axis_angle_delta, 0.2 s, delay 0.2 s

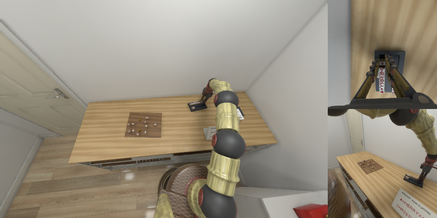R 843 6 894, 7 4 -100, -84 -54 -9, 19. Base. Camera 51 210 1834, 53 14 -84, 26 -96 0

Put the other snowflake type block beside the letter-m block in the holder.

position: -0.5 1.2 -0.2; rotation: -0.46 0.81 -0.37 3.0; gripper: 1.3
base: 0.0 0.0 0.0
